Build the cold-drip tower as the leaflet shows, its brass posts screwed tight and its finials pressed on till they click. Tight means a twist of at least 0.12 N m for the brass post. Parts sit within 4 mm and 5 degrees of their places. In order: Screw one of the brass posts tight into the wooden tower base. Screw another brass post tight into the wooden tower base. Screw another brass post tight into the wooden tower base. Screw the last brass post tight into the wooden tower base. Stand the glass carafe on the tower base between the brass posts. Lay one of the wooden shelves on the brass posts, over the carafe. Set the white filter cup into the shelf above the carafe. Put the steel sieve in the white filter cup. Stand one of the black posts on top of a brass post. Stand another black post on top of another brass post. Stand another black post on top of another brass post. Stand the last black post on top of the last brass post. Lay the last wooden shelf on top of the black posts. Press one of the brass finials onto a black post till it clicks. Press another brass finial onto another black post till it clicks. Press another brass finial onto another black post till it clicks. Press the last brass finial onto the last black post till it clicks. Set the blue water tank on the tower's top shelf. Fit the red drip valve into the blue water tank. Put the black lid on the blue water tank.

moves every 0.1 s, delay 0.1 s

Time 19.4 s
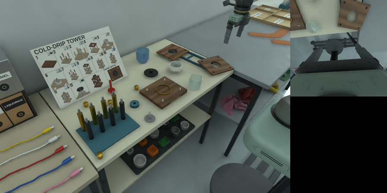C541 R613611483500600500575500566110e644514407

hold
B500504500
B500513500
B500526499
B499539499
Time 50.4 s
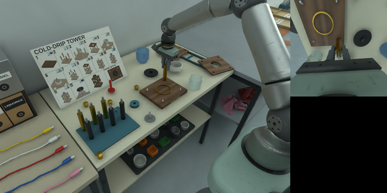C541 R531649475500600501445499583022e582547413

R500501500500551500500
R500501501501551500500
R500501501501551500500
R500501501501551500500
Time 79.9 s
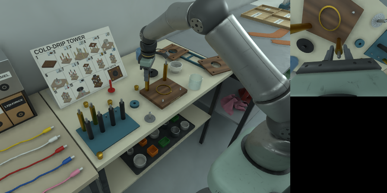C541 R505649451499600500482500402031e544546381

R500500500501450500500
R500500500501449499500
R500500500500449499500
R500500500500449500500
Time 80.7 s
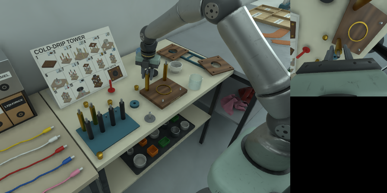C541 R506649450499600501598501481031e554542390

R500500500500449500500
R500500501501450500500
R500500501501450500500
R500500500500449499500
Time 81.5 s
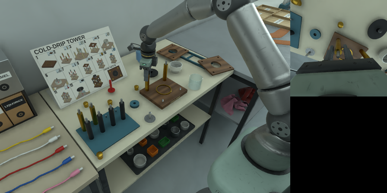C541 R506649451499600501519499598031e564543400

R500500500500450500500
R501500500501449500500
R500500500501449500500
R500500500501450499500
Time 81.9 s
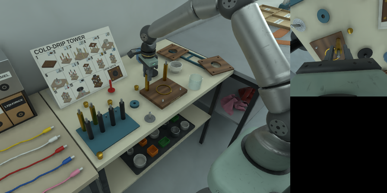C541 R505649452498600501444498583031e569544405

R501500500501450499500
R500499500500449500500
R500500501500449500500
R500501500501450500500
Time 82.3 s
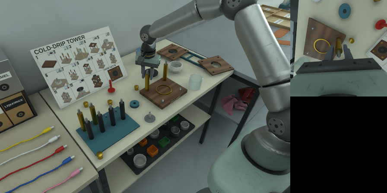C541 R505649452499600500402499519031e574547410

R500500499501453500500
R500500500500471500500
hold
R500500500500499500500
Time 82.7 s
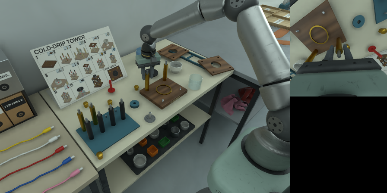C541 R505649451499600500406499465031e578549414

hold
R500500500500500500486
hold
hold
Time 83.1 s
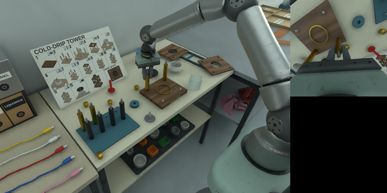C541 R505649451499600501406499465022e578549414

hold
R501500500500504500494
R501500500500522500500
R501500501499542500500
R500500501499550500500
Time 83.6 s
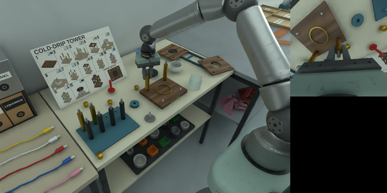C541 R505649451499600501402499479021e577549413

R500500501500551501500
R500500501500552501500
R500501501500552501500
R500500501500551501500
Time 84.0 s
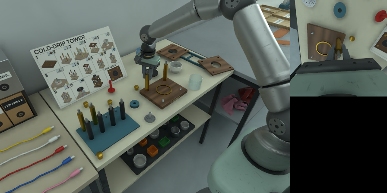C541 R505649452499600500416499554021e572546408

R500500501500551501500
R499500501500551501500
R499500501500551501500e491497492
R499500501500552501500
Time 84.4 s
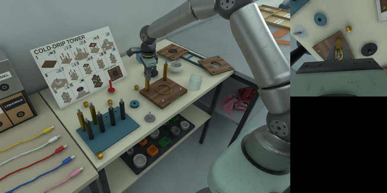C541 R506649451499600501478499598021e567544403

R500500501500552501500
R500501502500551500500
R500501502499551500500
R499501502499551501500
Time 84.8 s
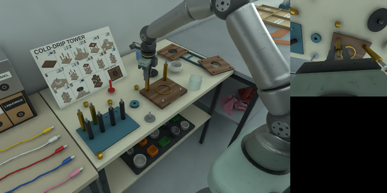C541 R506649451499600501554500584021e562542398

R499501503500551501500
R499501503500551501500
R500501503499551501500
R500501503499552501500
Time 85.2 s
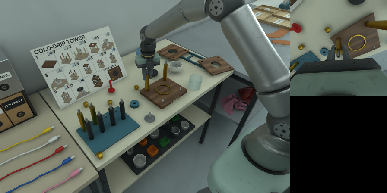C541 R506649450499600501598500521021e557542393

R500501503500552501500
R500501503500551501500
R500500503500551501500
R501500502500552501500
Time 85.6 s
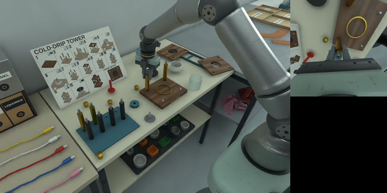C541 R505649450499600500584501445021e552543389

R501500502500552500500
R501500502500551500500
R501500502500549500500
R501500502500541500500
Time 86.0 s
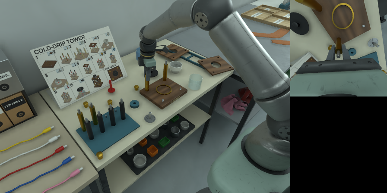C541 R505649450499600500520500402021e546545384

R501500501500532500500
R500500502500525500500
R500500502500520500500
R501500502500511500500
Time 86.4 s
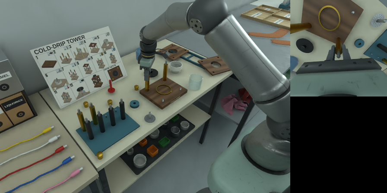C541 R505649450499600500469500405022e543546381

hold
hold
R500500500
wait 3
R500500501500500500515
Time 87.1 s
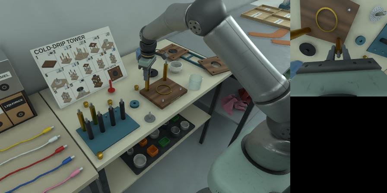C541 R505649451499600500460500408021e542547380

hold
R500500500500499500500
R500501499500484500500
R500501500501465500500
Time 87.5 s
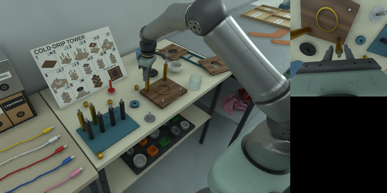C541 R505649451499600500461500408036e542547380

R500500501501456500500
R500500500501453499500
R500500500501453499500
R500500500500453500500
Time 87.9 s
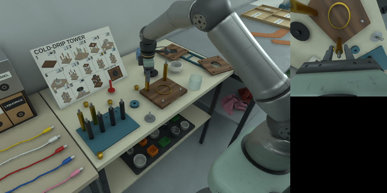C541 R505649451499600501521501402036e546545384

R500500500500453500500
R500499500500453500500
R500499500500453500500
R500500500501454500500
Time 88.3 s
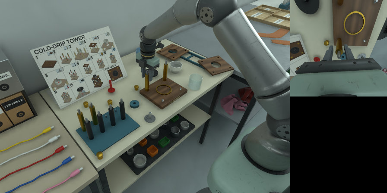C541 R505649451499600500581501441036e551543388

R500500500501454499500
R500500500500453499500
R500500500500453500500
R501500500501455500500
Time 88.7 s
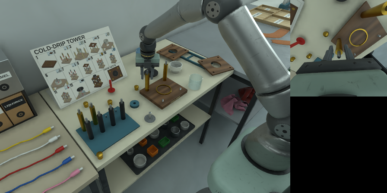C541 R505649451499600501600501509036e556543393

R500500500501470500500
R500501500500488500500
hold
hold
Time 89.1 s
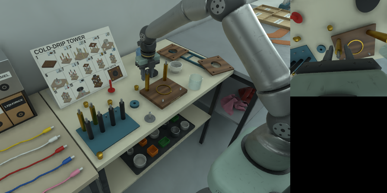C541 R506649451499600501585501552036e559542395

R501486500
R501471499
R498461497500499500500
R491461493500498500500
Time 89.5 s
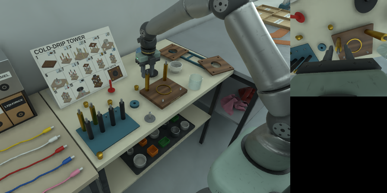C541 R506643451499600501585501552036e561540393

R478469480500493499500
R466480468500489499506
R461492462499487499500
R461498461499486500500
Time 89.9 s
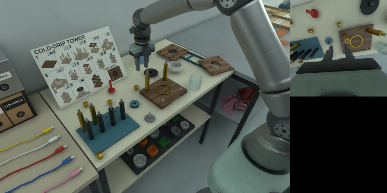C541 R497629443499600501580500561036e560536387

R460501461500486500500
R459500461500487500500
R460499462500487500500
R460499464500486500500
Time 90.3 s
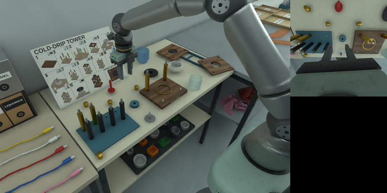C541 R479629425500600500565500576042e552538382

R460497465500486500500
R459498464500486500500
R459500463500486500500
R461504464499487500500
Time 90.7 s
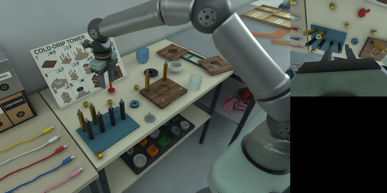C541 R461628409500600500547500588042e542545378

R469512472500490500500
R479519482500493500500
R489518491
R496513498
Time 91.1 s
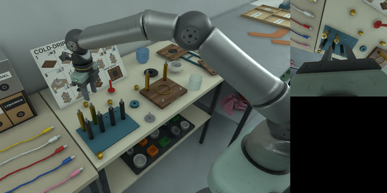C541 R447633397500600500533500595042e532555374

R500507500
hold
R500501500
hold
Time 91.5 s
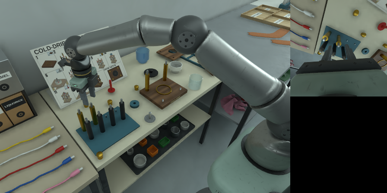C541 R447636396500600500532500595042e531557374

hold
R501512500
R502525499
R502531499501499500500
R501529499
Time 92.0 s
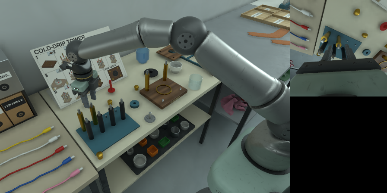C541 R447642396500600500532500595042e531558374

R501522499500500500500
R501515500
R501507501
R501503501
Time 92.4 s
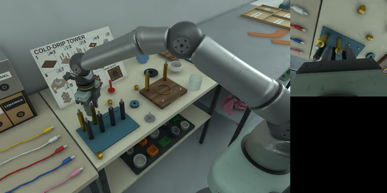C541 R447652395500600500532500595042e529561375

hold
hold
R500500500500500500468
hold
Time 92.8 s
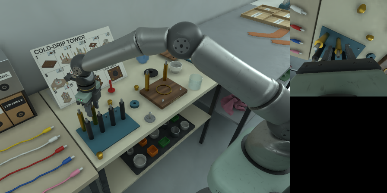C541 R448653396500600500532500595042e529561375

hold
hold
hold
hold
R500491500
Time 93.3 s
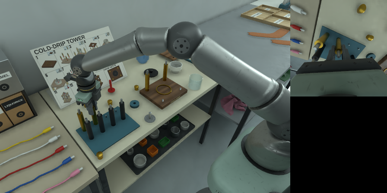C541 R448653396500600500532500595021e529561375

R501480502
R511472507500502500500
R523472513500505500500
R534477519500507500500
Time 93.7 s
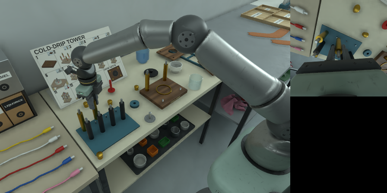C541 R451644398500600500534500594021e532557375

R541486523500508500500
R545492525500509500500
R547493526500509500500
R548494525499509499500
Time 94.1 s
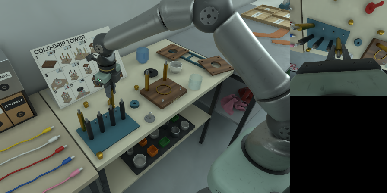C541 R469638408499600501546500589021e544543377

R547495525499509499500
R546496525500509500500
R546496525500509500500
R547498525500508499500
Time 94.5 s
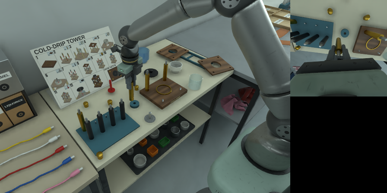C541 R490636419499600500558500582021e557534379

R547499524500508499500
R547499524500509500500
R547499525500509500500
R547499526500509500500
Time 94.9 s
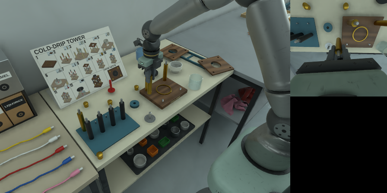C541 R512636430500600500568500573021e567528381

R547498526500509500500
R547499526500509500500
R546500526500509499500
R544502526500509499500
